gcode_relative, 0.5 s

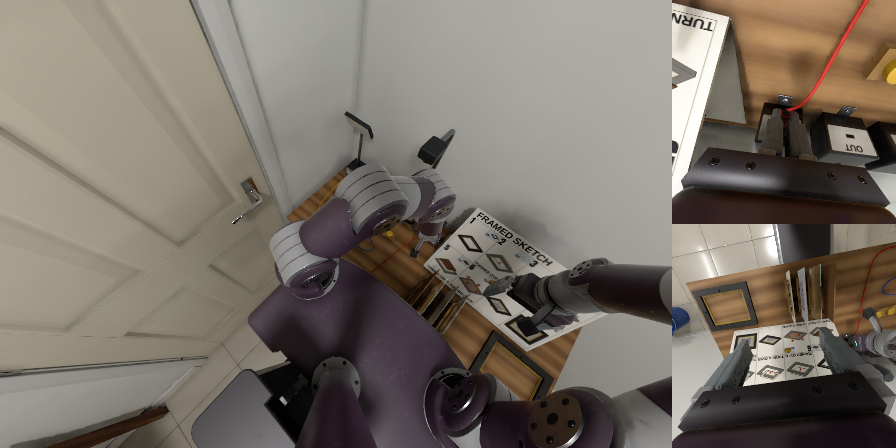R 320 -201 333, 0 0 -100, 0 100 0, 94. L 506 48 56, 42 -1 -91, 2 100 0, 11. Base. Camera -13 41 929, 33 30 -90, 67 -74 0

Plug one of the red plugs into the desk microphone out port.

T2 G91 G1 X3.4 Y-0.4 Z1.2 A0.3 B0.1 C0.4 S0.4
